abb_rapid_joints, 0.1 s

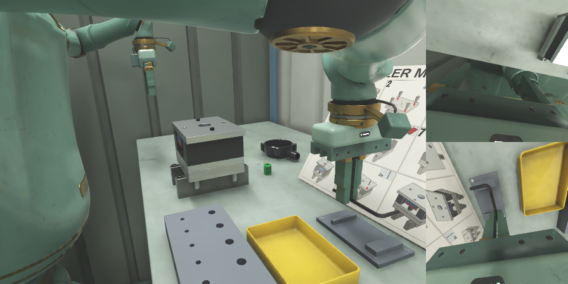R joints 90 28 -95 74 -123 95 -72, 574 -174 74, 0 0 -100, -100 0 0, 5. L joints 41 93 -20 136 141 -119 86, 315 371 232, 0 0 -100, 0 -100 0, 110. Torso joints 305. Base. Camera 265 -479 287, 26 92 -27, 95 -29 -7
T_ROB_R: MoveAbsJ [90.1,27.6,-95.3,73.9,-123.5,94.8,-71.6], vmax, fine, tool0;
T_ROB_R: g_MoveTo 4.7;
T_ROB_L: MoveAbsJ [40.5,92.7,-20.2,135.9,140.6,-119.1,85.7], vmax, fine, tool0;
T_ROB_L: g_MoveTo 110.0;
Set_torso [305.0];
Set_base [0.0,0.0,0.0];

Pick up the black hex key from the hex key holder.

T_ROB_R: MoveAbsJ [91.0,27.9,-95.3,74.5,-123.2,95.7,-71.8], vmax, fine, tool0;
T_ROB_R: g_MoveTo 0.4;
Set_base [0.1,0.2,0.0];
